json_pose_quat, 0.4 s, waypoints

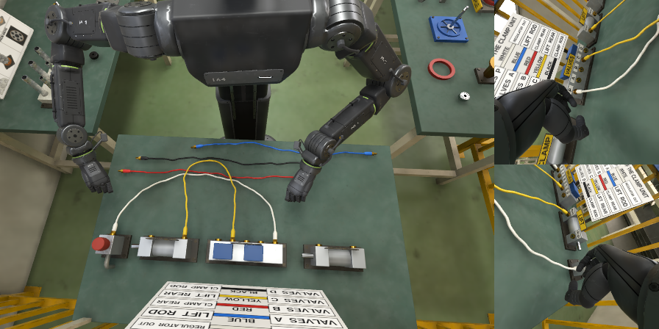R 298 -480 118, 26 -18 -95, 80 59 11, 11, tips 14 23 90, 14 56 92, 5 37 62, -8 34 55, -18 33 50. L 362 155 117, 30 13 -95, -68 72 -11, 11, tips 15 -23 90, 14 -56 91, 5 -36 62, -9 -34 55, -18 -33 50. Base. Camera 546 -10 950, -34 1 -94, 5 100 -1
{"right": {"position": [0.298, -0.480, 0.118], "rotation": [0.162, 0.450, 0.878, -0.022], "gripper": 0.011, "thumb": [0.014, 0.023, 0.090], "index": [0.014, 0.056, 0.092], "middle": [0.005, 0.037, 0.062], "ring": [-0.008, 0.034, 0.055], "little": [-0.018, 0.033, 0.050]}, "left": {"position": [0.362, 0.155, 0.117], "rotation": [0.165, -0.372, 0.913, 0.007], "gripper": 0.011, "thumb": [0.015, -0.023, 0.090], "index": [0.014, -0.056, 0.091], "middle": [0.005, -0.036, 0.062], "ring": [-0.009, -0.034, 0.055], "little": [-0.018, -0.033, 0.050]}, "base": [0.000, 0.000, 0.000]}

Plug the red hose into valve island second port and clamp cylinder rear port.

{"right": {"position": [0.225, -0.483, 0.099], "rotation": [0.072, 0.663, 0.744, -0.032], "index": [0.014, 0.056, 0.091], "ring": [-0.008, 0.034, 0.056], "little": [-0.017, 0.033, 0.049]}, "left": {"position": [0.292, 0.198, 0.100], "rotation": [0.074, -0.602, 0.795, 0.030], "gripper": 0.010}}
